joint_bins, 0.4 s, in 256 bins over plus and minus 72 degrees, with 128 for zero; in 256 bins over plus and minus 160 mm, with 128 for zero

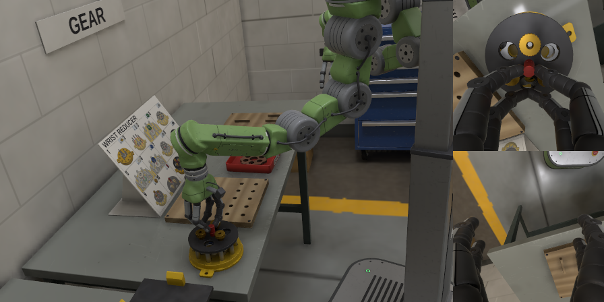R joints 31 -38 94 62 105 165 -16, 377 -371 144, 0 0 -100, 0 100 0, 126, tips 18 -74 147, 18 74 147, -18 74 147, -18 -74 147. L joints 58 8 52 50 125 142 -35, 339 610 75, 0 -1 -100, 20 98 -1, 10, tips 19 13 146, 18 -13 146, -18 -5 145, -18 5 145. Torso joints 763. Base. Camera -330 1333 761, 55 -71 -44, -82 -56 -14

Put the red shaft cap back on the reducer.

128 128 128 128 128 128 128 255 128 128 128 128 128 128 128 128 128 128 128 128 128 128 128 128 128 128 128 20 128 142 134 128 108 137 128 111 137 128 145 137 128 128 128 128
